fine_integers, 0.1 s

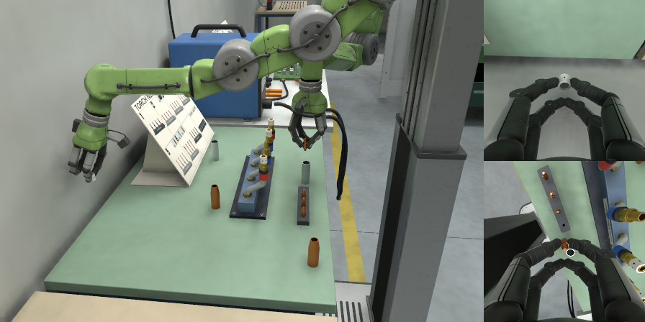R 201 2 167, 0 0 -100, 95 -33 0, 7, tips 19 -11 147, 18 12 147, -18 6 146, -18 -6 145. L 761 224 162, 37 0 -93, 0 100 0, 14, tips 18 15 146, 18 -15 146, -18 -5 146, -18 6 146. Base. Camera 230 1089 652, 13 -88 -45, -99 -13 -3
20064,190,16713,25564,18231,11,675,1851,-1082,14693,1842,1193,14677,-1842,553,14557,-1842,-586,14538,76116,22377,16193,26,27594,23,1393,1836,1485,14643,1842,-1508,14596,-1842,-469,14583,-1842,650,14580,0,0,0

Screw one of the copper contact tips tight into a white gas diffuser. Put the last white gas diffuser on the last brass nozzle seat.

20078,253,17484,25569,18232,29,0,1841,-64,14271,1842,-249,14071,-1842,-472,14092,-1842,511,14037,76122,22350,16888,24,27599,20,0,1836,634,14329,1842,-288,14163,-1842,707,14007,-1842,-465,14026,15,9,0
